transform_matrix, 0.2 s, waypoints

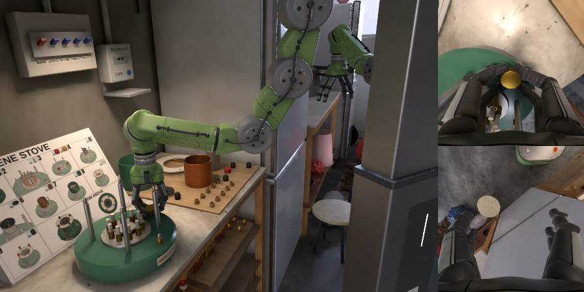R 465 -295 271, 0 0 -100, 0 100 0, 126, tips 18 -74 147, 18 74 147, -18 74 147, -18 -74 147. L 254 588 67, 0 0 -100, -20 -98 0, 6, tips 20 10 145, 18 -12 145, -18 -12 145, -18 13 146. Base. Camera -591 726 542, 87 -37 -33, -41 -91 -4
right matrix: -1.000 0.000 -0.002 0.465 0.000 1.000 -0.001 -0.295 0.002 -0.001 -1.000 0.271; gripper: 0.126; thumb: 0.018 -0.074 0.147; index: 0.018 0.074 0.147; middle: -0.018 0.074 0.147; ring: -0.018 -0.074 0.147
left matrix: 0.979 -0.204 -0.004 0.254 -0.204 -0.979 0.000 0.588 -0.004 0.000 -1.000 0.067; gripper: 0.006; thumb: 0.020 0.010 0.145; index: 0.018 -0.012 0.145; middle: -0.018 -0.012 0.145; ring: -0.018 0.013 0.146
base: 0.000 0.000 0.000

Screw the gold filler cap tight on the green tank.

right matrix: -1.000 0.000 -0.002 0.466 0.000 1.000 -0.001 -0.295 0.002 -0.001 -1.000 0.271
left matrix: 0.932 -0.363 -0.005 0.254 -0.363 -0.932 0.000 0.587 -0.004 0.002 -1.000 0.067; gripper: 0.000; thumb: 0.018 -0.008 0.136; index: 0.018 0.013 0.131; middle: -0.018 0.012 0.132; ring: -0.018 -0.016 0.131
